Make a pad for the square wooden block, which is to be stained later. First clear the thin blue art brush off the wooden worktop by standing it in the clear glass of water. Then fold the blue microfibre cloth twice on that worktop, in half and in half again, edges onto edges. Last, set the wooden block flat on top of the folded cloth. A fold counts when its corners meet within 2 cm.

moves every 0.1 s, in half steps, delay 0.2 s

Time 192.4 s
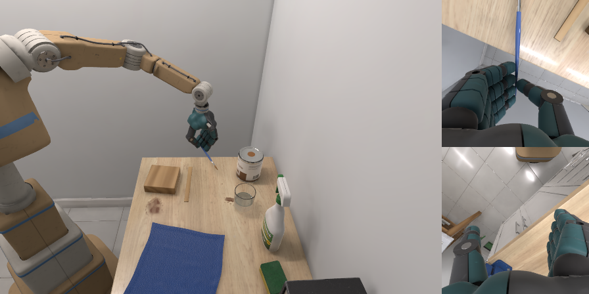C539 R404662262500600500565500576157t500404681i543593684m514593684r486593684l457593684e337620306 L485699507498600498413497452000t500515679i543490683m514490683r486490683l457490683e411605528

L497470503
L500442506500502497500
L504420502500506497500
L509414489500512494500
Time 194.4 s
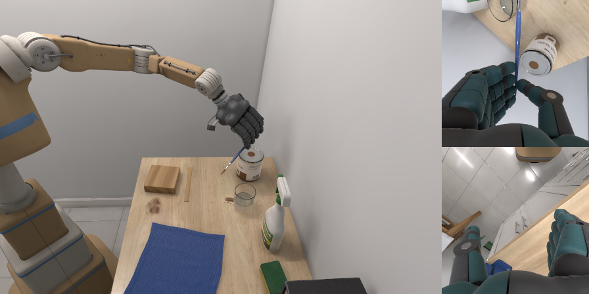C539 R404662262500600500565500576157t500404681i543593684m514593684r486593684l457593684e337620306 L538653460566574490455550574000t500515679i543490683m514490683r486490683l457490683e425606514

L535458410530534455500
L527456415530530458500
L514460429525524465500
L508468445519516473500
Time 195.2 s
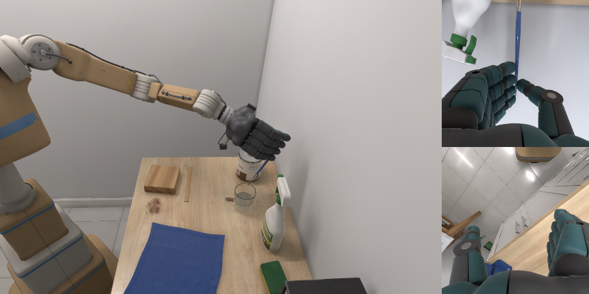C539 R404662262500600500565500576157t500404681i543593684m514593684r486593684l457593684e337621306 L553637430589541479512523597000t500515679i543490683m514490683r486490683l457490683e429625494

L494498500
L493512495
L488528492
L484540490
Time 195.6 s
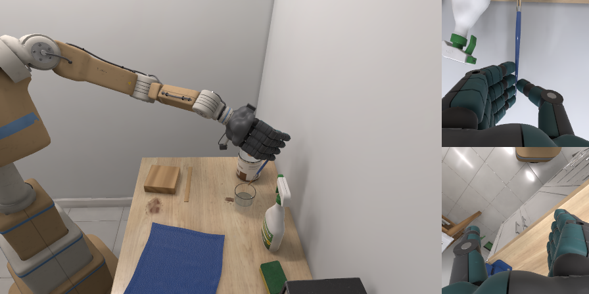C539 R404662263500600500565500576157t500404681i543593684m514593684r486593684l457593684e337621306 L553638430589540479512524596000t500515679i543490683m514490683r486490683l457490683e429625494

L481548490
L481550493
L479550494
L480550496
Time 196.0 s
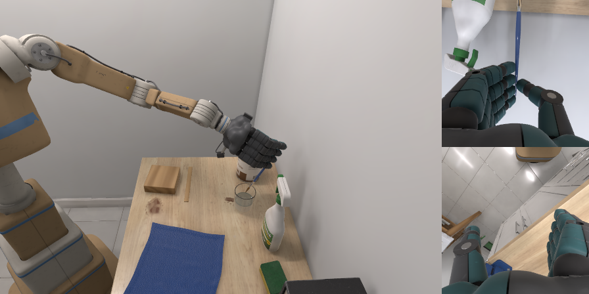C539 R404662262500600500565500576157t500404681i543593684m514593684r486593684l457593684e337621306 L551647428589540479512523596000t500515679i543490683m514490683r486490683l457490683e426631492

L482546495
L483540496
L486528496
L492512499
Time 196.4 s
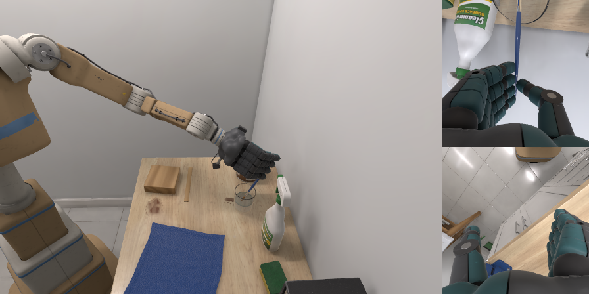C539 R404662262500600500565500576157t500404681i543593684m514593684r486593684l457593684e337621306 L547658426589540479512523596000t500515679i543490683m514490683r486490683l457490683e421637490

hold
L496496501
hold
Lt500496499i500502499l500502499
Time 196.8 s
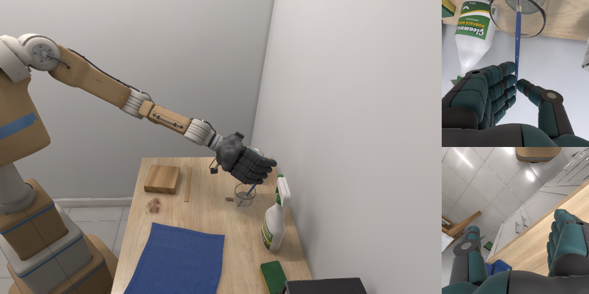C539 R404662262500600500565500576157t500404681i543593684m514593684r486593684l457593684e337621306 L546663426589540479512524596000t500515679i543490683m514490683r486490683l457490683e419640489

Lt500499500i500501500m500501500r500501500l500501500
Lt500501500i500499500m500499500r500499500l500499500
Lt500501500i500498500m500498500r500498500l500498500
Lt500502500i500498500m500498500r500498500l500498500
Lt500503500i500497500m500497500r500497500l500497500
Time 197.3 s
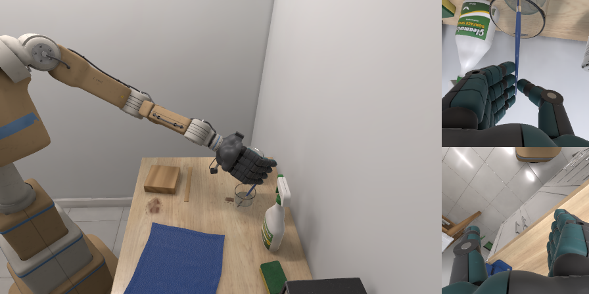C539 R404662262500600500565500576157t500404681i543593684m514593684r486593684l457593684e337621306 L546663426589540479512524596002t500517680i543489683m514489683r486489683l457489683e419640489

Lt500506500i500493500m500493500r500493500l500493500
Lt500509500i500490500m500490500r500490500l500490500
Lt500507500
Li500495500m500495500r500495500l500495500
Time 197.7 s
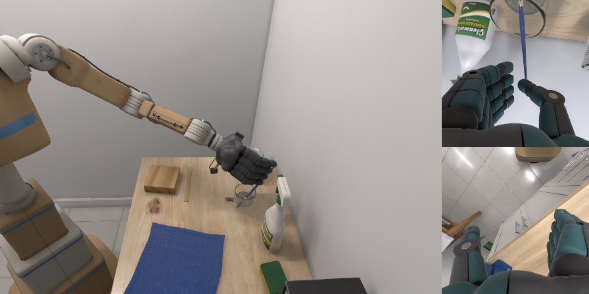C539 R404662262500600500565500576157t500404681i543593684m514593684r486593684l457593684e337621306 L546663426589540479512524596011t500520680i543484683m514484683r486484683l457484683e419640489

hold
hold
hold
hold
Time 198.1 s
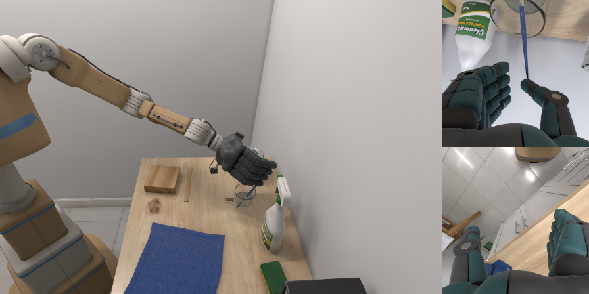C539 R404662262500600500565500576157t500404681i543593684m514593684r486593684l457593684e337621306 L546663426589540479512524596022t500525680i543477683m514477683r486477683l457477683e419640489

L478484506t500504500i500497500m500497500r500497500l500497500
L458474510
L434466510503500500500t500508500i500492500m500492500r500492500l500492500
L419468499507502502500t500503500i500497500m500497500r500497500l500497500
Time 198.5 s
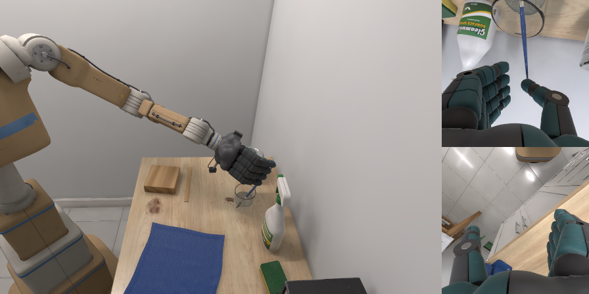C539 R404662262500600500565500576157t500404681i543593684m514593684r486593684l457593684e337621306 L545662426589540479512524596024t500526680i543477683m514477683r486477683l457477683e419640490

L412494476524508506500t500507500i500493500m500493500r500493500l500493500
L412528452545516511500t500511500i500490500m500490500r500490500l500490500
L416550432559524515500t500512500i500488500m500488500r500488500l500488500
L417556421563534520500
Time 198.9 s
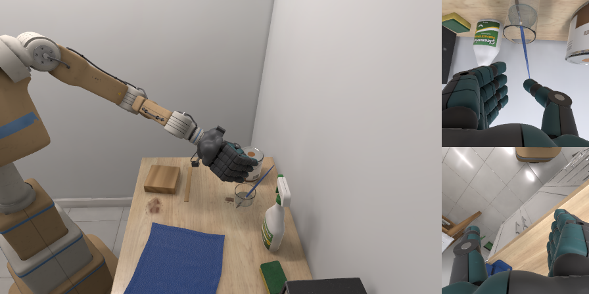C539 R403662263500600500565500576157t500404681i543593684m514593684r486593684l457593684e337621306 L529658425588543480515516598036t500532680i543471684m514471684r486471684l457471684e413640497

L413552419560540522500t500506500
L409542420555544523500
L403534417551550522500
L398526414547556523500
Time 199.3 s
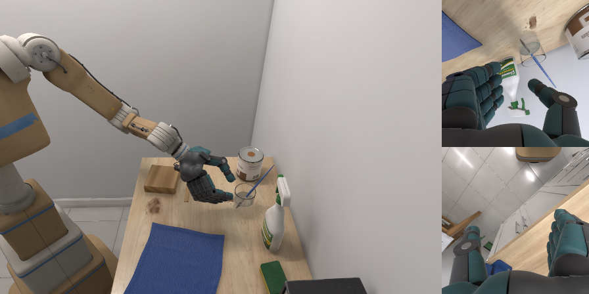C539 R404662262500600500565500576157t500404681i543593684m514593684r486593684l457593684e337620306 L509671408574565485541474587058t500543680i543459684m514459684r486459684l457459684e408652480

L395518417541560522500
L393512418538562522500
L392504422534564521500
L390498424530566519500
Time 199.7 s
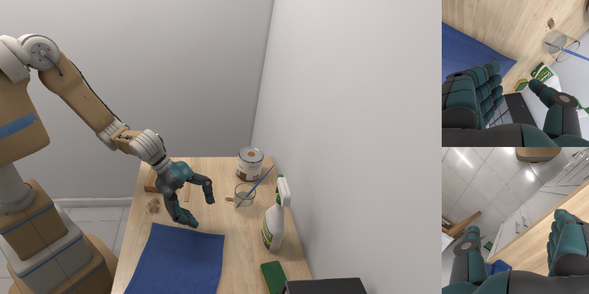C539 R404662262500600500565500576157t500404681i543593684m514593684r486593684l457593684e337621306 L488677390556581482576459551059t500544680i543459684m514459684r486459684l457459684e403658461

L391504428527564522500
L397518431525558526500
L419538441525538529500
L442554455522518528500
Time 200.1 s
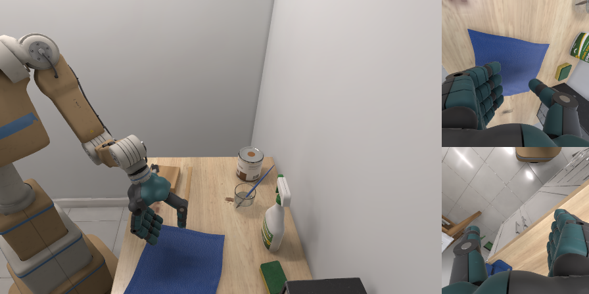C539 R404662262500600500565500576157t500404681i543593684m514593684r486593684l457593684e337621306 L469679376536591481593464507060t500544680i543459684m514459684r486459684l457459684e397660442

L461550471518506524500
L471534485513502515500
L483514493507500508500
hold
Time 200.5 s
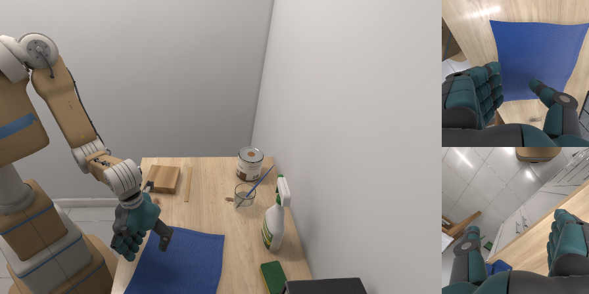C539 R404662262500600500565500576157t500404681i543593684m514593684r486593684l457593684e337621306 L455690365514599493598485486060t500544680i543459684m514459684r486459684l457459684e395657428

L497496503
hold
hold
hold
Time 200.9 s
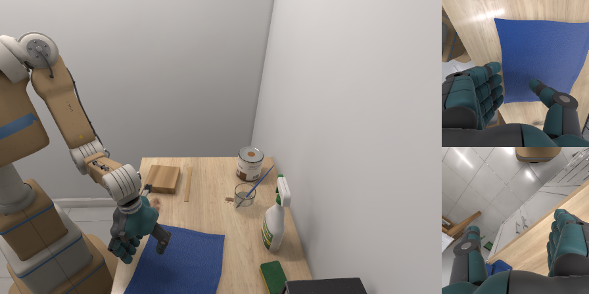C539 R403662262500600500565500576157t500404681i543593684m514593684r486593684l457593684e337621306 L453692365512599495598488486060t500544680i543459684m514459684r486459684l457459684e394656426

L501498502
L503500503
hold
hold
hold
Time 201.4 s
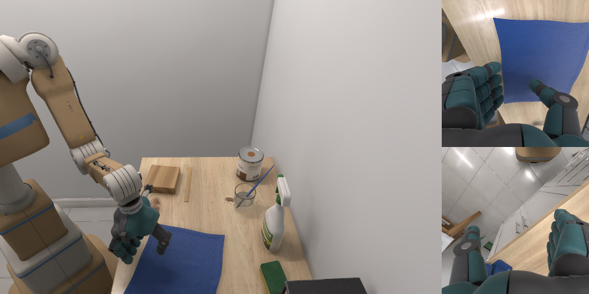C539 R403662262500600500565500576157t500404681i543593684m514593684r486593684l457593684e337621306 L454692365512599495598488486060t500544680i543459684m514459684r486459684l457459684e395656426

L506516500504502505500
L514534501507502508500
L514540501507500508500
L507534502504500505500
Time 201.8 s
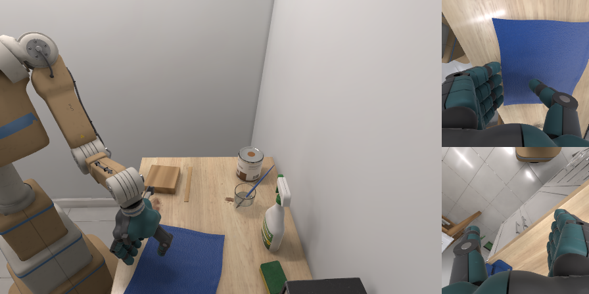C539 R403662262500600500565500576157t500404681i543593684m514593684r486593684l457593684e337621306 L455695365509600496598490485060t500544680i543459684m514459684r486459684l457459684e396656426

L500518503
hold
hold
hold
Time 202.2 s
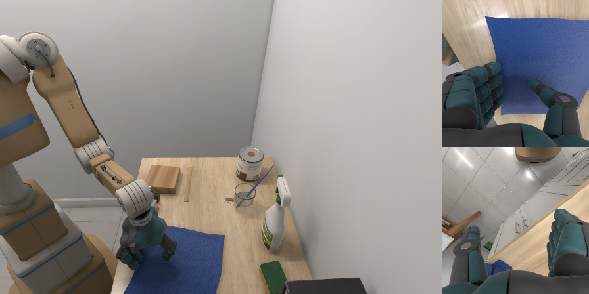C539 R404662262500600500565500576157t500404681i543593684m514593684r486593684l457593684e337621306 L457701365506600499599494484060t500544680i543459684m514459684r486459684l457459684e398654425

L500498500
L500502500
L498506501
L497508503
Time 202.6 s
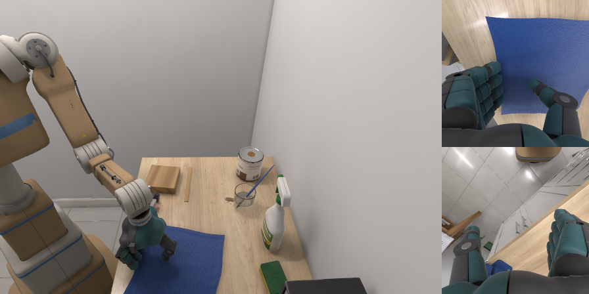C539 R403662262500600500565500576157t500404681i543593684m514593684r486593684l457593684e337621306 L456701365506600499599494484060t500544680i543459684m514459684r486459684l457459684e398654425

L497508503
L497508503
L498508501
L498510501
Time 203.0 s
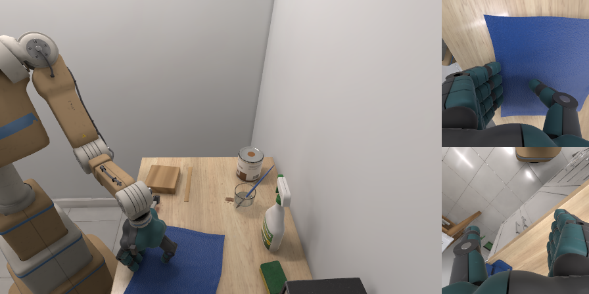C539 R403662262500600500565500576157t500404681i543593684m514593684r486593684l457593684e337621306 L456703365506600499599494484060t500544680i543459684m514459684r486459684l457459684e398655426

L500496503
hold
hold
hold
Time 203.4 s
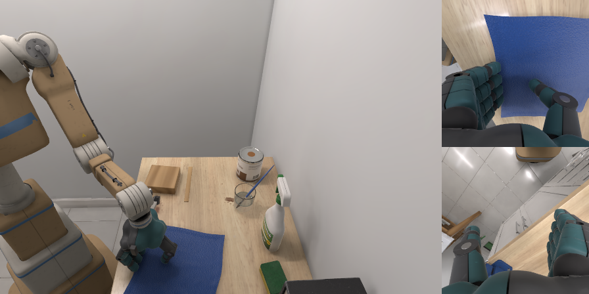C539 R403662262500600500565500576157t500404681i543593684m514593684r486593684l457593684e337621306 L456704365506600499599494484059t500544680i543459683m514459683r486459683l457459683e398654425

L497496503
hold
L495498504
L491502505
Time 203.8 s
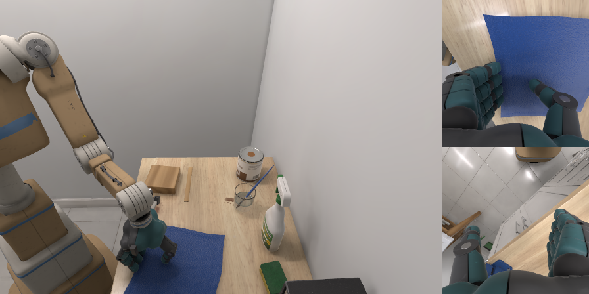C539 R403662262500600500565500576157t500404681i543593684m514593684r486593684l457593684e337621306 L456704365506600499599494484059t500544680i543459683m514459683r486459683l457459683e398655426

L488502505500502500500
L493504504
Lt500496500i500505500m500505500r500505500l500505500
L503502503i500502500m500502500r500502500l500502500
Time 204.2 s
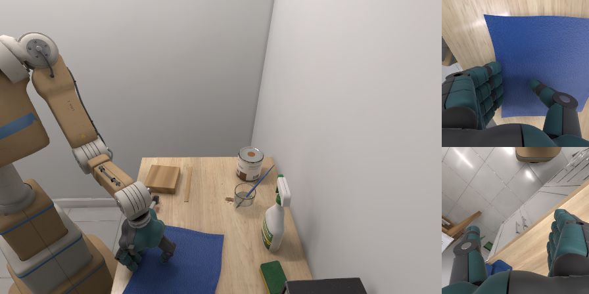C539 R403662262500600500565500576157t500404681i543593684m514593684r486593684l457593684e337621306 L455704365506600499598494484059t500544680i543459683m514459683r486459683l457459683e397655426

L507502502t500490498i500504499m500504499r500504499l500504499
L511502501t500483496i500507499m500507499r500507499l500507499
R498496504 L511502501t500483496i500508499m500508499r500508499l500508499
L510502502t500481495i500509499m500509499r500509499l500509499
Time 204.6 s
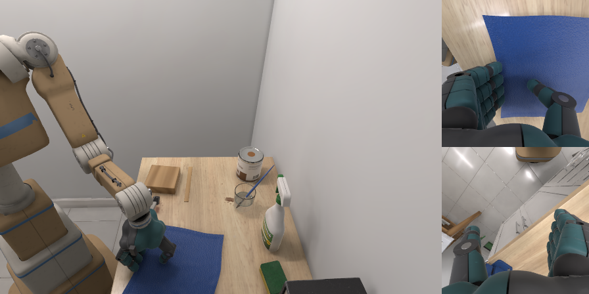C539 R403662262500600500565500576157t500404681i543593684m514593684r486593684l457593684e337621306 L456704365506600499598494483050t500538679i543463683m514463683r486463683l457463683e398655426

L510500502t500485496i500509499m500509499r500509499l500509499
L510500502t500488497i500508499m500508499r500508499l500508499
L510502502t500491498i500507499m500507499r500507499l500507499
L508502501t500492498i500507499m500507499r500507499l500507499
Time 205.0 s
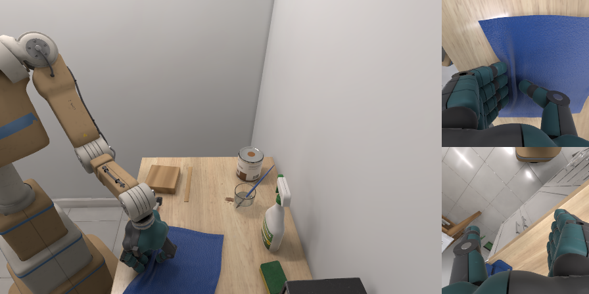C539 R403662262500600500565500576157t500404681i543593684m514593684r486593684l457593684e337621306 L458705364506600499598494483021t500520675i543473682m514473682r486473682l457473682e399654425

L507500502t500494499i500506500m500506500r500506500l500506500
L503502503499500498500t500494499i500505500m500505500r500505500l500505500
Lt500495500i500504500m500504500r500504500l500504500
Lt500495500i500504500m500504500r500504500l500504500
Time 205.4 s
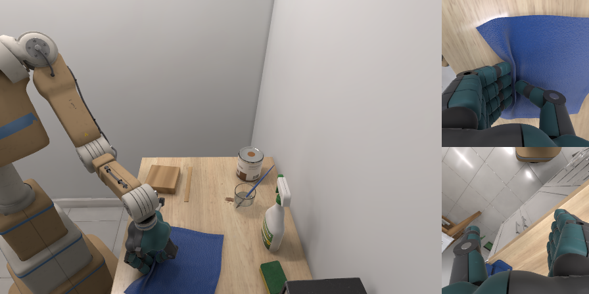C539 R403662262500600500565500576157t500404681i543593684m514593684r486593684l457593684e337621306 L460705364506600499598494484005t500512673i543481681m514481681r486481681l457481681e401653425

L500502503t500495500i500504500m500504500r500504500l500504500
Lt500495499i500504500m500504500r500504500l500504500
Lt500494498i500505499m500505499r500505499l500505499
Lt500493498
Li500505499m500505499r500505499l500505499
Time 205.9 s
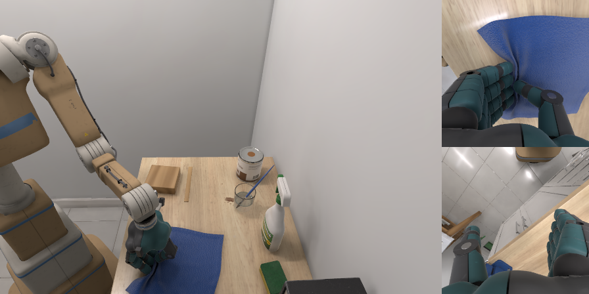C539 R403662262500600500565500576157t500404681i543593684m514593684r486593684l457593684e337621306 L460705364506600499598494484000t500509674i543485681m514485681r486485681l457485681e401653425

hold
L501490502t500492497m500505499r500505499
L503474500i500505499l500505499
L508460501499502498500m500506499r500506499
L513454499i500506498m500506498r500506498l500506498
L519458497500502497500t500491496
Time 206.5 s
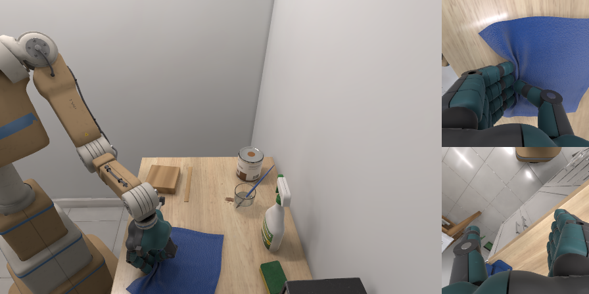C539 R403662262500600500565500576157t500404681i543593684m514593684r486593684l457593684e337621306 L461703364506600499598494484000t500509675i543486682m514486682r486486682l457486682e401653425

L524462494499502496500t500490496
L532468494
L536474492499502498500
L539482493500504497500i500506498m500506498r500506498l500506498
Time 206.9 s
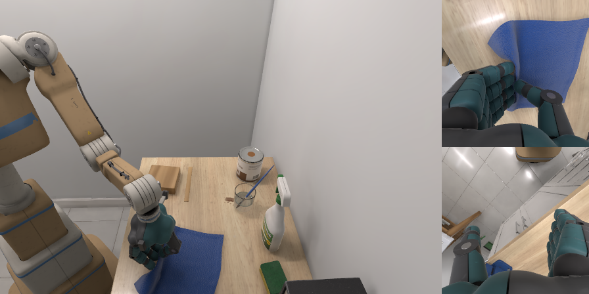C539 R403662262500600500565500576157t500404681i543593684m514593684r486593684l457593684e337621306 L465695363508600498598491482000t500510675i543486682m514486682r486486682l457487682e406650424

L540490491
L539498490499502496500
L537504491
L533514492497502497500
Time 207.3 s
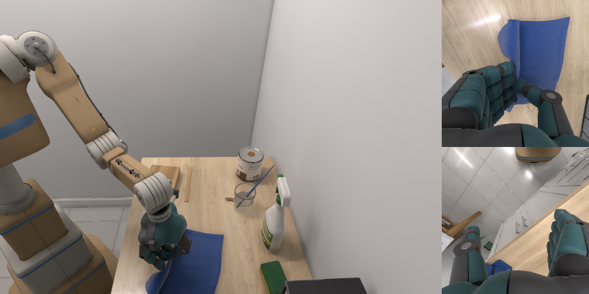C539 R403662262500600500565500576157t500404681i543593684m514593684r486593684l457593684e337621306 L474692361509600498598491480000t500510676i543487682m514486682r486486682l457487682e413644422

L530522495497502497500
L521528497
L511530498499502498500
L504520499
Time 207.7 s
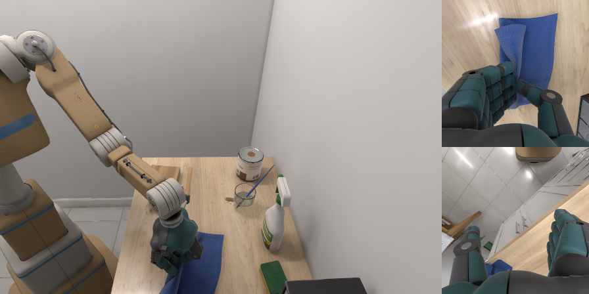C539 R403662262500600500565500576157t500404681i543593684m514593684r486593684l457593684e337621306 L481694359511599498597489479000t500510676i543487682m514487682r486487682l457487682e417639420

L498506501
hold
hold
hold
